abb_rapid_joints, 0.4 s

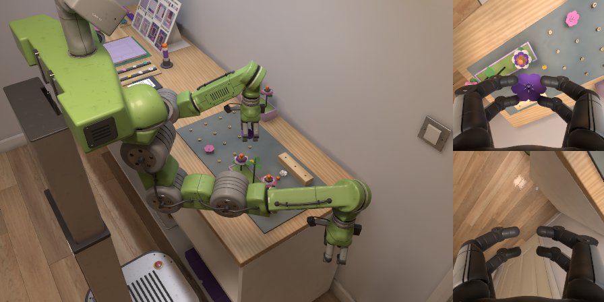R joints 44 11 71 25 129 136 41, 443 -553 165, 0 0 -100, 72 69 0, 24, tips 19 -20 130, 18 20 131, -18 20 130, -18 -20 130. L joints -30 14 67 36 108 161 16, 514 -57 221, 0 0 -100, 54 84 0, 31, tips 18 24 130, 18 -23 130, -18 -22 130, -18 23 130. Torso joints 751. Base. Camera -178 -898 1180, 42 59 -69, 82 -57 0
T_ROB_R: MoveAbsJ [44.4,10.8,71.1,25.1,128.8,136.0,40.7], vmax, fine, tool0;
T_ROB_R: g_MoveTo 23.7;
T_ROB_R: Set_thumb [18.6,-19.9,130.3];
T_ROB_R: Set_index [18.4,19.8,130.7];
T_ROB_R: Set_middle [-18.4,19.9,130.3];
T_ROB_R: Set_ring [-18.4,-20.1,130.4];
T_ROB_L: MoveAbsJ [-30.4,14.4,67.3,35.7,108.4,161.0,16.0], vmax, fine, tool0;
T_ROB_L: g_MoveTo 31.3;
T_ROB_L: Set_thumb [18.5,24.2,130.0];
T_ROB_L: Set_index [18.4,-23.0,130.0];
T_ROB_L: Set_middle [-18.4,-21.9,130.1];
T_ROB_L: Set_ring [-18.4,22.7,129.9];
Set_torso [750.8];
Set_base [0.0,0.0,0.0];

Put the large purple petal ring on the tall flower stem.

T_ROB_R: Set_thumb [18.6,-19.4,130.3];
T_ROB_R: Set_index [18.4,19.1,130.7];
T_ROB_R: Set_middle [-18.4,20.0,130.3];
T_ROB_R: Set_ring [-18.4,-20.2,130.3];
T_ROB_L: MoveAbsJ [-38.2,19.0,60.2,38.2,107.8,161.6,23.8], vmax, fine, tool0;
T_ROB_L: g_MoveTo 16.6;
T_ROB_L: Set_thumb [18.5,21.9,129.1];
T_ROB_L: Set_index [18.4,-20.2,129.0];
T_ROB_L: Set_middle [-18.4,-19.8,129.3];
T_ROB_L: Set_ring [-18.4,21.1,129.3];
Set_base [0.2,0.1,0.0];
